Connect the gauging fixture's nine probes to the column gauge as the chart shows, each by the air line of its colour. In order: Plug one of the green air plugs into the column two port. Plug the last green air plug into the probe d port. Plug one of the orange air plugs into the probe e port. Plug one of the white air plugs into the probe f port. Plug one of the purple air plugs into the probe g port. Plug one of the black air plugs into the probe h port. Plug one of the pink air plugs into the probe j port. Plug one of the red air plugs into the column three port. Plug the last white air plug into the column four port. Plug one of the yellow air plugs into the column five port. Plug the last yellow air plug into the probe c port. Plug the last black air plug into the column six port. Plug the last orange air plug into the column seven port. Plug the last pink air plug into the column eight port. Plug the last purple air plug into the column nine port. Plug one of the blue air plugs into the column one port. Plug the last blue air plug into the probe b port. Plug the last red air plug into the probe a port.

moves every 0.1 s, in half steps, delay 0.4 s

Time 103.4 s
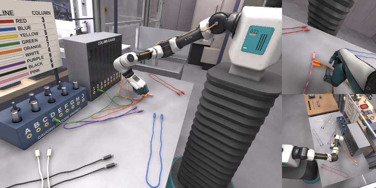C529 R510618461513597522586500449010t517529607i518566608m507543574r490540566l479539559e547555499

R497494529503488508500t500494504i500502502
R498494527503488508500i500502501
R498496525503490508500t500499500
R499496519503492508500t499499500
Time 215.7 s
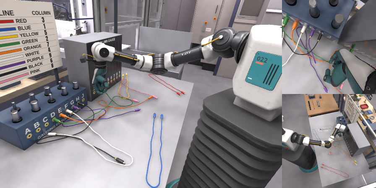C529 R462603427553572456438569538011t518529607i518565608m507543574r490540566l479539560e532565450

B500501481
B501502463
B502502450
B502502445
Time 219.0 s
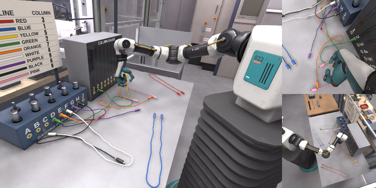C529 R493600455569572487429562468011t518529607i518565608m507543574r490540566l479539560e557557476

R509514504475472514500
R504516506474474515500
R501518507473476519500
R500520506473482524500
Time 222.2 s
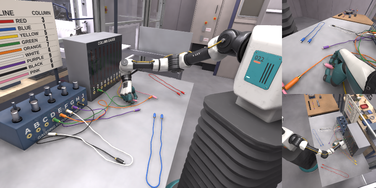C529 R502629452548587485472499404010t519529606i518565607m506543574r490540566l479539560e559569470

Rm501501501
Rt499505501i500495501m501500500
R500502500
hold
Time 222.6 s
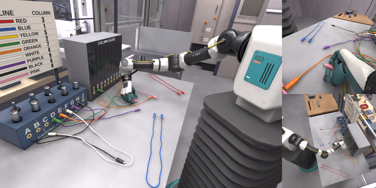C529 R502629451547587486472499404010t518529606i518565607m506543574r490540566l479539560e559569470

R500500500i501495500
Ri501495500
R501498498t499497500i500495500
R501496498t500502498i501496498m500500499r500500499l500500499
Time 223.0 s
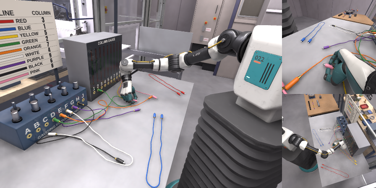C529 R502628452547587486472499404005t518533606i518561608m507543574r490540566l479539560e559569470

R503492499t500508496i501492495m500500497r500500497l500500498
R503480499t501513494i502489493l501500497
R503462499t500509496i501493496m500500497r500500497
R503446499t501505498i501495498m500500497r500500497l501501497
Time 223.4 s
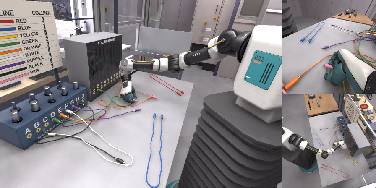C529 R502628451548587486472499404003t518532607i518557608m507543574r490540566l479539560e559569470

R503438499m500500497
R503446499t501505498m500500497r500500497l500500498
R503470497m500500497r500501497l500500498
hold
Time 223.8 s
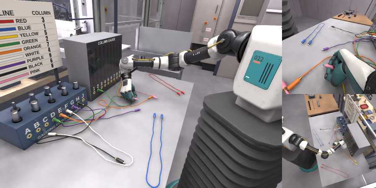C529 R502624452548587486472500404001t517534606i519556607m507543571r490540563l479539557e560567472

R501496498m500500497r500501497l500501498
hold
R501494498
R498488495503506499500m500501498r500501499l500501499
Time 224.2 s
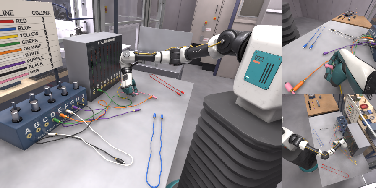C529 R502616452548587486472500404001t518534606i519557608m507543567r490541559l479540554e561560477

R495482491508514497500
R490482492518522494500
R489486491523526490500m500501499r500501499l500501499
R487488490529524488500
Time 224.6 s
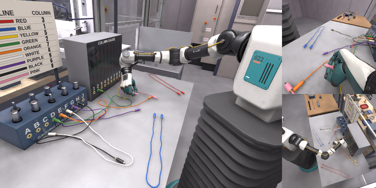C529 R502616452548587485471500404001t518534606i519557608m507543564r490541557l478541552e561561477

R487492488532522485500
R487494488532520485500
R487494488532520485500
R486492488529522486500
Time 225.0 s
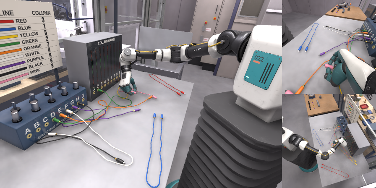C529 R500614450550586489458513410002t518534606i519557608m507545563r490542556l478542551e562558479

R485494485527528487500
R483494484523532490500
R482494486523534492500
R482494486520534493500
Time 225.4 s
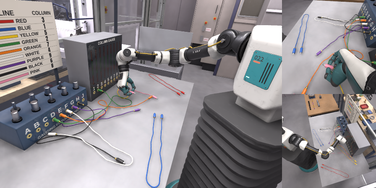C529 R497613449558581499449536422002t518534606i519557608m507545562r490543556l478542551e560562475

R482496486519534495500
R481496483517536496500
R481496483517536496500
R479496483517538496500
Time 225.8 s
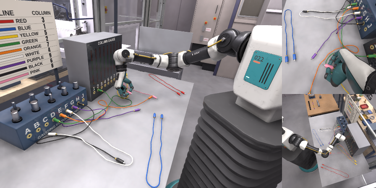C529 R493612446564577498437551442002t518534606i519557608m507545562r490543556l478542551e557567470

R478496485517538496500
R478496485514538497500
R479496483514538497500
R479496483513538499500
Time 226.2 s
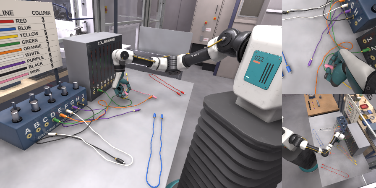C529 R489612443565575491427559465002t518534606i519557608m507545562r490543556l478542551e555571466

R479496483513538499500
R478496485513538499500
R479496483513538499500
R481498483513538499500
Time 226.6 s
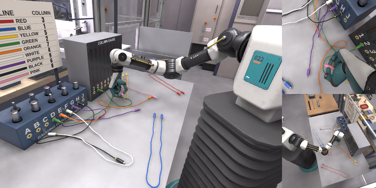C529 R484612440563575481423563491002t518534606i519557608m507545562r490543556l478542551e552574460

R481498483513538501500
R481498483513540501500
R479496483512540503500
R479498483511540505500
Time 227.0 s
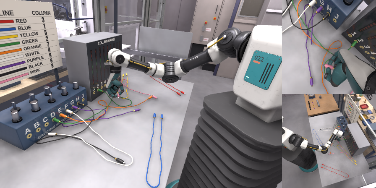C529 R479612437558577472424563517002t518534606i519557608m507545562r490543556l478542551e549577453

R478498485510538506500
R480498485510538506500
R481498483510538506500
R483498484512538507500
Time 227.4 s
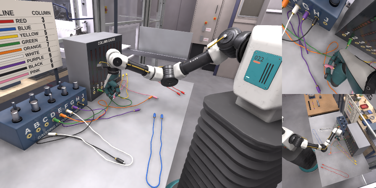C529 R475612433548580464432560542002t518534606i519557608m507545562r490543556l478542551e547579447

R483498484512538507500
R482498486510540508500
R482498486510540508500
R484498487510538508500
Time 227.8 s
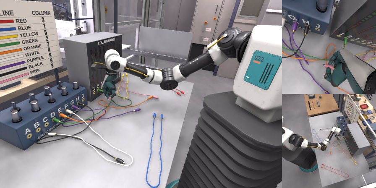C529 R470613430534584459443554562002t518534606i519557608m507545562r490543556l478542551e546581440

R484498487510538508500
R484500487511538511500
R484500487511538511500
R484500487509538510500
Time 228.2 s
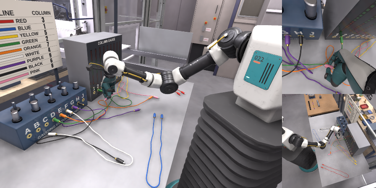C529 R465613428519589457460546579002t518534606i519557608m507545562r490543556l478542551e544583433

R486500488509540510500
R486500488510538513500
R485500489511536515500
R485500489509534519500
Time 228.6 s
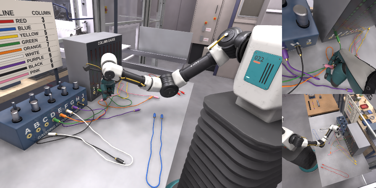C529 R461614426502592461479539590002t518534606i519557608m507545562r490543556l478542551e543584426

R487502490511534522500
R487500490512532524500
R487502490513530527500
R486502492511530526500
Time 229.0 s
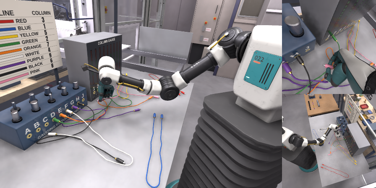C529 R456615424485594468500532595002t518534606i519557608m507545562r490543556l478542551e542584419

R486504492512532524500
R483502493509534521500
R480504492508534518500
R476506496506530511500
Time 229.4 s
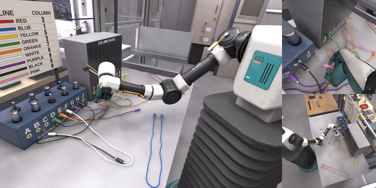C529 R452615423463591481516526595002t518534606i519556608m507545562r490543556l478542551e544586413

R475508498504522506500
R480504502501512503500
R488502502
R495500502
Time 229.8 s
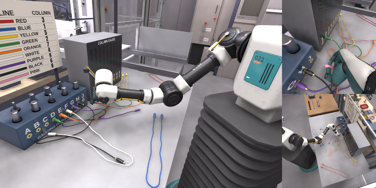C529 R448617422449586496534524591002t518534606i519556608m507545562r490543556l478542551e543585407

hold
hold
hold
hold
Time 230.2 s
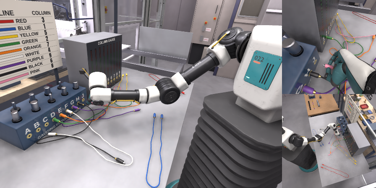C529 R443618423448585501540523589002t518534606i519556608m507545562r490543556l478542551e538580404

hold
hold
hold
hold
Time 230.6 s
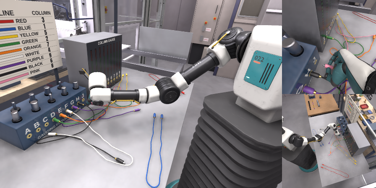C529 R443619423448585501540523589002t518534606i519556608m507545562r490543556l478542551e538580404

hold
hold
R485490509
R470486516
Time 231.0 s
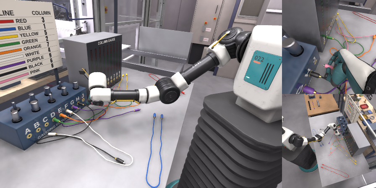C529 R443619423448585501540523589002t518534606i519556608m507545562r490543556l478542551e538580404

R470486516
R484494507t501506497
R492496503t501505498
R495494502
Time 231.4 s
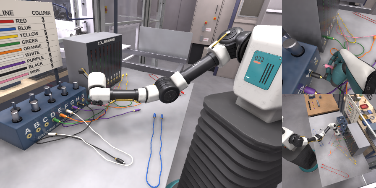C529 R441618424448585501540523589002t518534606i519556608m507545562r490543556l478542551e537579404

R495494502
R496494500
R496494500
R496494498t501506497i501494497
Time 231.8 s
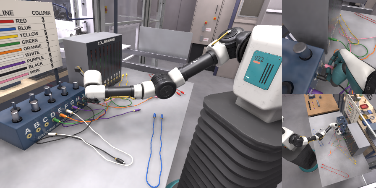C529 R437618426448585501540523589002t518534606i519557608m507545562r490543556l478542551e533574404

R498494499t501507496i501493496
Rt501509496i502492495
Ri502490495
Rt501510495i502489494
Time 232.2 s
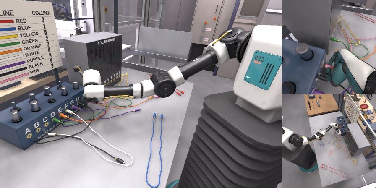C529 R437617426448585501540523589002t518534606i519557608m507545562r490543556l478542551e532572403

Rt502511494i502489493
Rt502514492i503486491
R498494499t503518490i504483488
R496494500i504482488
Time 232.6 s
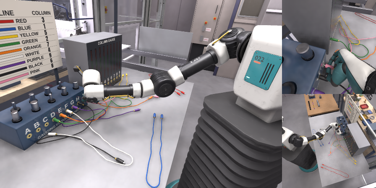C529 R436617426448585501540523589001t518535606i519557608m507545562r490543556l478542551e531572403

R491492501t503519489i504481487
R488492502
R486490503
R484490502
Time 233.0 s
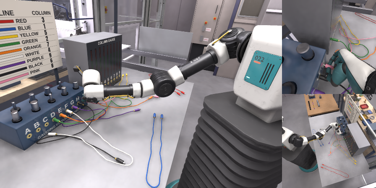C529 R436617426448585501540523589001t518535606i518557608m507545562r490543556l478542551e531571403

R484488502
hold
R500492500
R504494500
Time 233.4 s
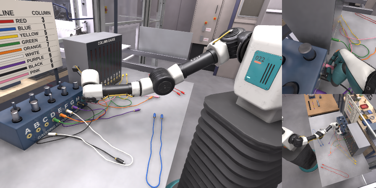C529 R435617426448586501540523588001t517536606i518557609m507545562r490543556l478542551e530569403

R507496499
hold
hold
Rt503515492i504483488
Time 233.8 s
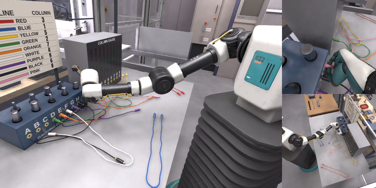C529 R434617426448585501540524588001t516536606i518557609m507545562r490543556l478542551e529568403

Rt503511495i503487491m500500499r500501499
Rt502507497i502489494
R505494498
Rm500500501
Rt502509496i502490493
Rt502510495i503489492
hold
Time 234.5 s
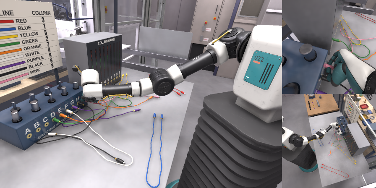C529 R435617426448585501540523589001t517535606i518557609m507545562r490543555l478542551e530570403

Rt502512494i502486491
Rt501514492i496484488
R501492498500500500500t502515491i497482486
Rt504516490i503482487
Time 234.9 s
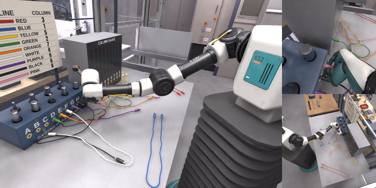C529 R435617426448585501540523589001t518535607i520557609m507545563r490543555l478542551e530570403

Rt503515492i503484489
Rt502511494i502488492
R503496499t501503498i501496498
R503496499t500499500i500501500
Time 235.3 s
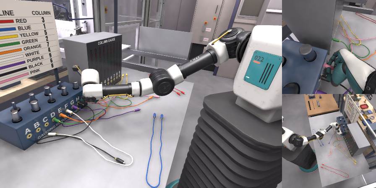C529 R435617426448585501540524588001t517535607i519557609m507545563r490543555l478542551e530570403

R503492499t500496501i500504500
R504490500t500494502i500507500r500500501
R508486501t500493501i499509499m500499505r500499502l500499501
R511476500t500497499i499505499m500499506r500498506l500498503
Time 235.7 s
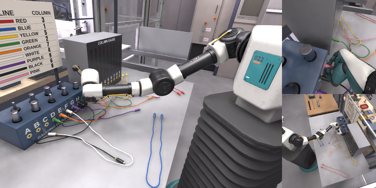C529 R435617426448585501540524588001t517535607i518557609m507545563r490543555l478542551e530570403

R509450499m499500506r500496505l501498505
R504428500t500501499i500499500m499500506r500498506
R500426500m500499505r500500504l501499505
R496440498m500499504r500501503l501499504
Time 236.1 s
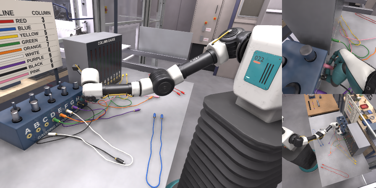C529 R435616426448585501540524588010t517529608i518564608m507545564r490543556l478542551e530570403

R498466499m500500502r500500502
R501486498r500500502
Rl500500501
hold
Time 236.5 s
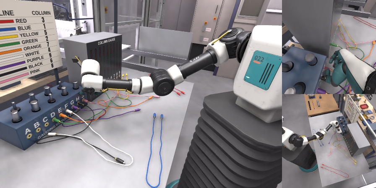C529 R436605427448585501540524588011t517529607i518565608m506544572r490540563l478540556e530570404

hold
hold
R503496499
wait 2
B499501498
R503496499 B495503490
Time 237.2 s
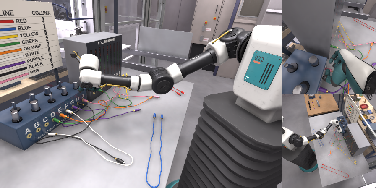C529 R435601426448585501540524588011t517529607i518565608m506544574r490541566l479539560e529568404

B487508476
B478515460
R511490500 B470521445
B465524436
B462526431
B462526429
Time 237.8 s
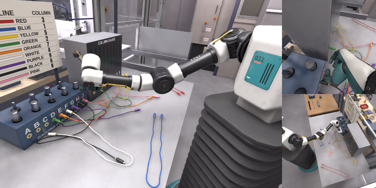C529 R438602432448586503543523587011t517529607i518565608m506544574r490541566l479539560e533568406

B464525433
B468522440
B474518452
B482512466
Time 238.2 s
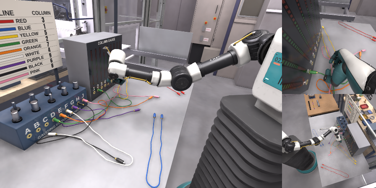C529 R470601459449585512558524578011t517529607i518565608m506544574r490541566l479539560e557568417

B491506483
hold
hold
hold
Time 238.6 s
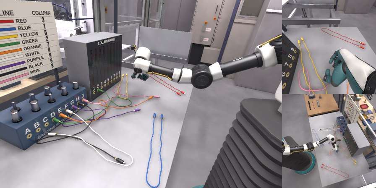C529 R504601480452585521571524566011t517529607i518565608m506544574r490541566l479539560e582568423

hold
hold
hold
hold
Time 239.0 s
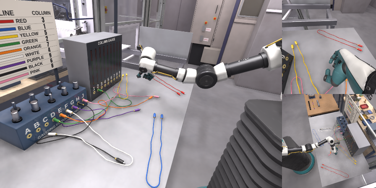C529 R509602483453585522573524564011t517529607i518565608m506544574r490541566l479539560e586567424

hold
hold
hold
R511492500499492497500
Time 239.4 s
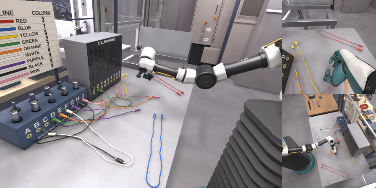C529 R509601483453585522573524564011t517529607i518565608m506544574r490541566l479539560e586568424

R516492502497482497500
R522492505492474492500
R521494507486470488500
R519494506480468485500
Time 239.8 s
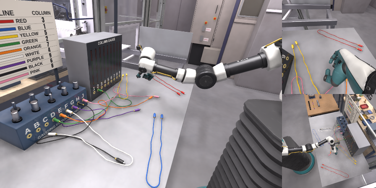C529 R509601483453585522573524564011t517529607i518565608m506544574r490541566l479539560e586568424

R519496506478468485500
R520496504477470482500
R519496506477472482500
R520496504476472484500
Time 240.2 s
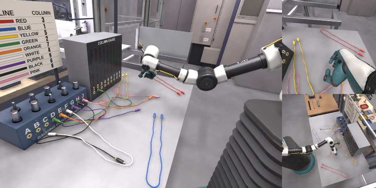C529 R512601483455589511564524573011t517529607i518565608m506544574r490541566l479539560e590571427

R521496507476472486500
R524496505477470488500
R525496508479466489500
R527498507480464492500
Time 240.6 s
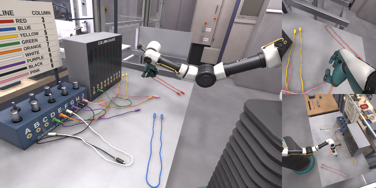C529 R516601484465593488551529581011t517529607i518565608m506544574r490541566l479539560e590569433

R529498508481464494500
R529500508480466496500
R529500508481466499500
R531500508481464499500
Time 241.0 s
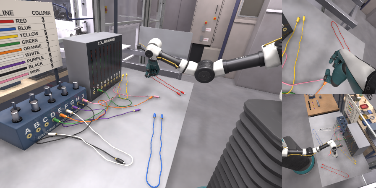C529 R521601485478592468536538585011t517529607i518565608m506544574r490541566l479539560e591566439

R533500509483462499500
R533500509482462501500
R534500507483464504500
R536500508485464505500
